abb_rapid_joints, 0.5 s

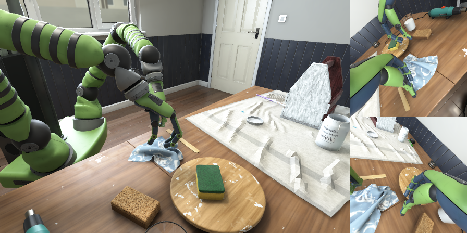R joints -22 -2 -23 110 -33 41 19, 550 -351 118, -5 0 -100, 99 -12 -5, 34, tips 15 16 147, 23 65 144, 6 65 144. L joints -19 36 33 92 -32 44 -1, 518 -163 80, -3 6 -100, -45 89 7, 27, tips 15 -20 147, 23 -61 144, 6 -62 143. Torso joints 165. Camera 613 -816 440, -3 89 -46, 100 4 1
T_ROB_R: MoveAbsJ [-22.2,-2.2,-22.6,109.5,-33.1,40.6,19.2], vmax, fine, tool0;
T_ROB_R: g_MoveTo 33.8;
T_ROB_R: Set_thumb [14.8,16.0,146.9];
T_ROB_R: Set_index [23.0,64.5,143.7];
T_ROB_R: Set_middle [6.3,65.2,143.6];
T_ROB_L: MoveAbsJ [-19.1,35.7,32.6,91.6,-31.7,43.6,-1.0], vmax, fine, tool0;
T_ROB_L: g_MoveTo 26.6;
T_ROB_L: Set_thumb [15.0,-20.1,146.6];
T_ROB_L: Set_index [22.9,-61.5,144.0];
T_ROB_L: Set_middle [6.0,-61.8,143.5];
Set_torso [164.6];

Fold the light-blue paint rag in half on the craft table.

T_ROB_R: MoveAbsJ [-22.7,-12.9,-13.5,128.9,-48.3,42.4,43.8], vmax, fine, tool0;
T_ROB_R: g_MoveTo 26.5;
T_ROB_R: Set_thumb [15.0,19.9,146.5];
T_ROB_R: Set_index [23.0,61.9,143.7];
T_ROB_R: Set_middle [6.2,61.9,143.2];
T_ROB_L: MoveAbsJ [-19.7,37.1,31.6,91.7,-32.7,42.0,-0.3], vmax, fine, tool0;
T_ROB_L: g_MoveTo 26.9;
T_ROB_L: Set_thumb [15.3,-19.8,146.6];
T_ROB_L: Set_index [22.9,-61.7,144.3];
T_ROB_L: Set_middle [6.0,-62.4,143.7];
